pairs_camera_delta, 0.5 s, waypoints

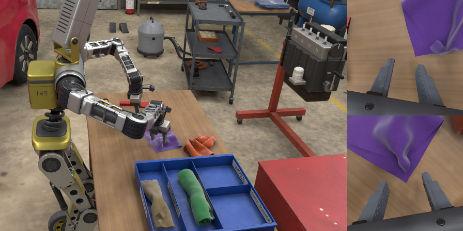R -72 114 1946, 3 72 69, 92 25 -30, 52. L -190 -38 2159, 3 71 70, -11 70 -71, 34. Base. Camera 1130, 7 -87 -49

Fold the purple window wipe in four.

R: position x=+1 y=+9 z=+9 rotation rx=-3.5 ry=-0.3 rz=+1.2 grip=-3 | L: position x=+17 y=+10 z=-19 rotation rx=-7.7 ry=-23.1 rz=-10.8 grip=-2 | base forward=+0 left=+0 turn_left=+0.0
